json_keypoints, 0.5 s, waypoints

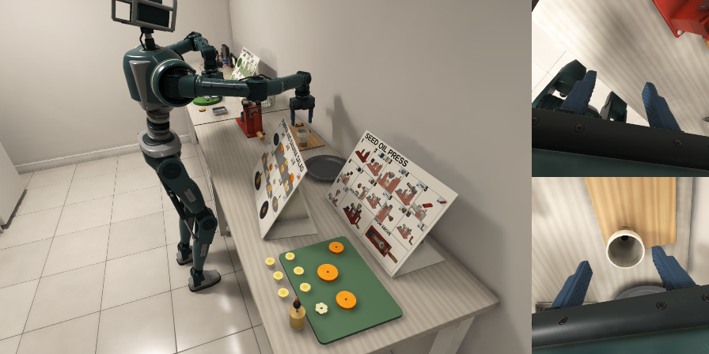R 591 -299 136, -1 1 -100, 98 -20 -2, 78. L 299 51 233, 1 0 -100, 39 -92 1, 60. Base. Camera -249 -1486 785, 39 74 -55, 87 -50 -5
{"right": {"points": [592.7, -300.4, 255.6, 543.0, -289.5, 136.4, 638.9, -309.4, 134.9]}, "left": {"points": [298.1, 50.9, 352.6, 314.7, 13.7, 232.9, 283.8, 87.5, 232.4]}, "base": [0.0, 0.0, 0.000]}

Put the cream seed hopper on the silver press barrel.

{"right": {"points": [595.4, -309.1, 247.5, 545.5, -298.2, 127.8, 644.2, -319.4, 127.3]}, "left": {"points": [298.2, 51.2, 352.6, 314.8, 13.9, 232.8, 283.9, 87.8, 232.3]}, "base": [0.0, -0.1, 0.000]}
